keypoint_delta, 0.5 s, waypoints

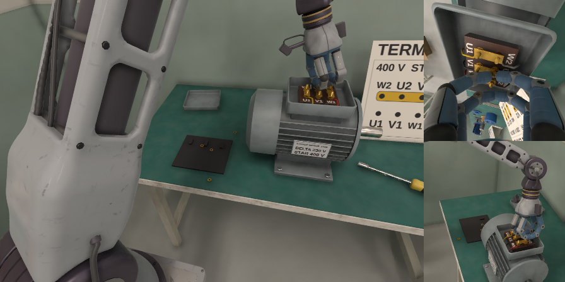R 271 303 511, 31 93 -20, 5 20 98, 5, tips 19 -11 130, 18 10 131, -18 7 130, -18 -6 130. Base. Camera 535, -5 68 73, 100 7 0

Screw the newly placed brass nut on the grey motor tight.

R509502503471501484485499472t500503498i500493496m500496498r500503498 B500500500
